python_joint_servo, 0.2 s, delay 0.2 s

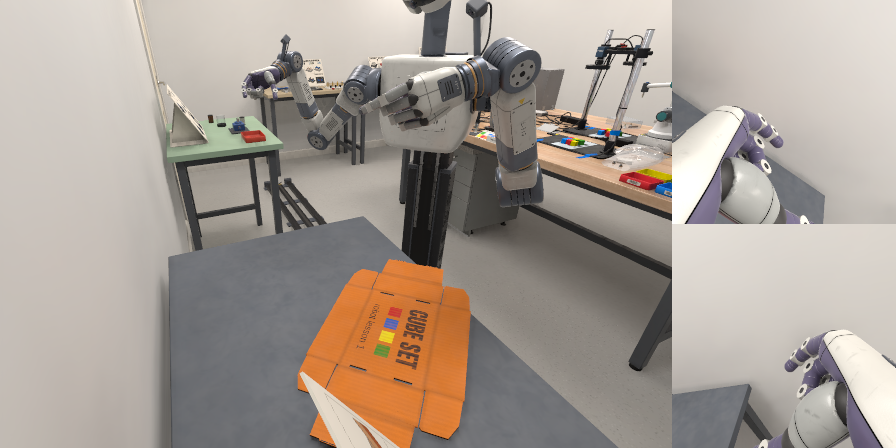R joints -28 40 94 137 87 -87 63, 291 -482 1194, 69 47 -55, 61 -79 9, 56, tips 15 -4 125, 15 91 124, 6 44 74, -10 40 66, -21 39 60. L joints 58 15 -10 94 64 -80 61, 632 67 1257, -4 -93 -37, -100 3 2, 56, tips 15 4 125, 15 -91 124, 6 -44 75, -10 -40 66, -21 -39 60. Torso joints 712. Camera 1233 314 1367, -77 -43 -47, -48 88 -1
right.servo_j([-0.491, 0.690, 1.633, 2.386, 1.526, -1.515, 1.102])
right.gripper.move(0.056)
right.move_thumb(0.015, -0.004, 0.125)
right.move_index(0.015, 0.091, 0.124)
right.move_middle(0.006, 0.044, 0.074)
right.move_ring(-0.010, 0.040, 0.066)
right.move_little(-0.021, 0.039, 0.060)
left.servo_j([1.013, 0.267, -0.173, 1.643, 1.115, -1.404, 1.058])
left.gripper.move(0.056)
left.move_thumb(0.015, 0.004, 0.125)
left.move_index(0.015, -0.091, 0.124)
left.move_middle(0.006, -0.044, 0.075)
left.move_ring(-0.010, -0.040, 0.066)
left.move_little(-0.021, -0.039, 0.060)
torso.move(0.712)

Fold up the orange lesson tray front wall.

right.servo_j([-0.410, 0.584, 1.274, 2.494, 1.389, -1.266, 0.877])
right.gripper.move(0.043)
right.move_thumb(0.015, 0.007, 0.121)
right.move_index(0.015, 0.085, 0.120)
right.move_ring(-0.010, 0.041, 0.066)
left.servo_j([0.956, 0.316, -0.233, 1.672, 1.042, -1.365, 0.919])
left.gripper.move(0.031)
left.move_thumb(0.016, -0.014, 0.109)
left.move_index(0.016, -0.075, 0.108)
